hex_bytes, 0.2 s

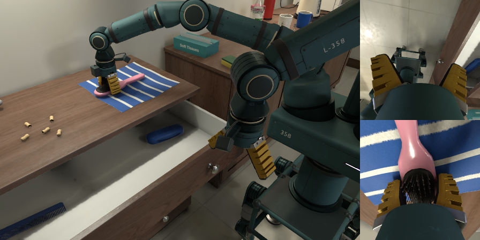R -272 528 944, 0 100 0, 69 0 -72, 60. L 127 409 423, 0 100 0, -70 0 72, 87. Camera 1365, 0 59 81, 100 -1 0

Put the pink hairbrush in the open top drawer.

7EE8216918008008007AD800800800800800800009
